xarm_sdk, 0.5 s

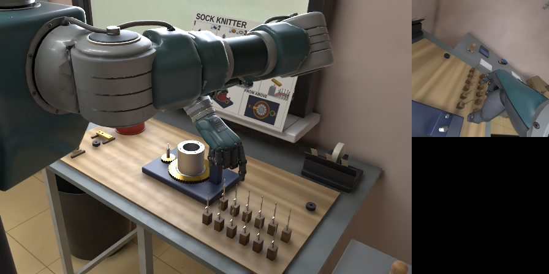R 429 -174 134, -3 -10 -99, -29 -95 10, 56, tips 15 -2 124, 15 94 126, 6 43 75, -10 40 66, -22 39 59. Base. Camera -275 -455 636, 79 38 -48, 45 -89 4
arm.set_servo_cartesian([429.5, -173.9, 134.3, 174.2, 0.1, -17.2])
arm.set_gripper_position(494)
arm.move_thumb(15.1, -2.3, 124.4)
arm.move_index(15.2, 93.9, 125.5)
arm.move_middle(6.2, 43.2, 74.8)
arm.move_ring(-9.8, 39.9, 66.0)
arm.move_little(-21.6, 39.5, 59.4)
base.move(0.0, 0.0, 0.0)

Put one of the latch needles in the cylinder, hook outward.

arm.set_servo_cartesian([430.4, -171.2, 127.8, 174.2, 0.1, -17.2])
arm.set_gripper_position(207)
arm.move_thumb(15.1, 20.6, 124.4)
arm.move_index(15.2, 70.9, 125.4)
arm.move_middle(6.2, 43.2, 74.7)
arm.move_ring(-9.8, 39.9, 66.1)
arm.move_little(-21.2, 39.5, 59.1)
base.move(0.0, 0.1, 0.0)
